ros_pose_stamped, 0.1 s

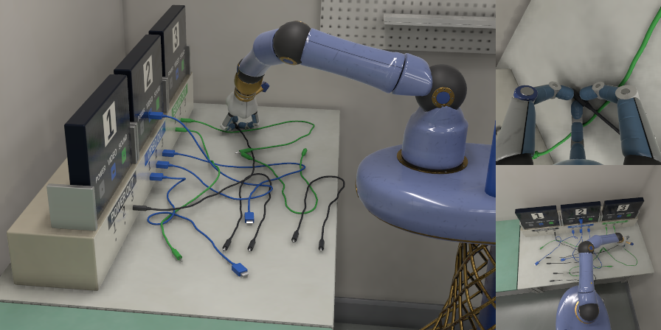R 567 -409 805, 22 -49 -85, -35 77 -53, 13, tips 0 -16 132, 12 4 132, -14 5 132. Base. Camera 300 1646 1645, 10 -90 -42, -99 -12 1
pose: {position: {x: 0.5670, y: -0.4087, z: 0.8045}, orientation: {x: -0.202, y: 0.939, z: -0.272, w: 0.059}}
gripper: {position: 0.0131}
thumb: {thumb_x: 0.0000, thumb_y: -0.0164, thumb_z: 0.1318}
index: {index_x: 0.0116, index_y: 0.0045, index_z: 0.1320}
middle: {middle_x: -0.0139, middle_y: 0.0053, middle_z: 0.1316}
base: {forward: 0.0000, left: 0.0000, turn_left: 0.000}

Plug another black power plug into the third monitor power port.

pose: {position: {x: 0.5672, y: -0.4098, z: 0.7990}, orientation: {x: -0.202, y: 0.939, z: -0.274, w: 0.057}}
gripper: {position: 0.0000}
thumb: {thumb_x: 0.0000, thumb_y: -0.0125, thumb_z: 0.1301}
index: {index_x: 0.0082, index_y: 0.0048, index_z: 0.1292}
middle: {middle_x: -0.0094, middle_y: 0.0050, middle_z: 0.1294}
